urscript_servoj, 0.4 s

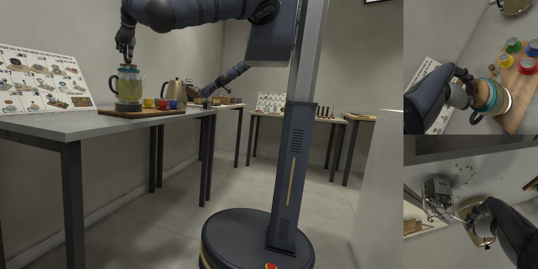R joints 62 86 -103 106 -19 -28 -20, 514 -532 921, 82 -57 -7, 31 54 -78, 0, tips 14 42 125, 23 53 125, 6 55 125, -10 43 56, -22 42 51. L joints 65 37 -51 89 68 -74 0, 625 157 1051, 0 0 -100, -76 65 0, 20, tips 15 -30 124, 24 -64 124, 6 -65 125, -10 -43 56, -22 -41 51. Torso joints 744. Base. Camera -29 1023 931, 31 -93 -19, -94 -33 7
servoj([1.0850, 1.5057, -1.7987, 1.8482, -0.3293, -0.4972, -0.3429]) # right
rq_move(255) # right
set_thumb([0.014, 0.042, 0.125]) # right
set_index([0.023, 0.053, 0.125]) # right
set_middle([0.006, 0.055, 0.125]) # right
set_ring([-0.010, 0.043, 0.056]) # right
set_little([-0.022, 0.042, 0.051]) # right
servoj([1.1309, 0.6485, -0.8898, 1.5513, 1.1861, -1.2975, 0.0051]) # left
rq_move(202) # left
set_thumb([0.015, -0.030, 0.124]) # left
set_index([0.024, -0.064, 0.124]) # left
set_middle([0.006, -0.065, 0.125]) # left
set_ring([-0.010, -0.043, 0.056]) # left
set_little([-0.022, -0.041, 0.051]) # left
set_torso([0.744])
set_base([0.000, 0.000, 0.0000])

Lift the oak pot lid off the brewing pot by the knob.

servoj([1.0845, 1.5055, -1.7989, 1.8471, -0.3318, -0.4962, -0.3395]) # right
set_thumb([0.017, 0.060, 0.118]) # right
set_index([0.022, 0.047, 0.123]) # right
set_middle([0.005, 0.046, 0.121]) # right
set_little([-0.021, 0.042, 0.051]) # right
rq_move(242) # left
set_thumb([0.015, -0.048, 0.118]) # left
set_index([0.023, -0.056, 0.122]) # left
set_middle([0.006, -0.054, 0.120]) # left
set_ring([-0.010, -0.043, 0.055]) # left
set_little([-0.021, -0.041, 0.051]) # left
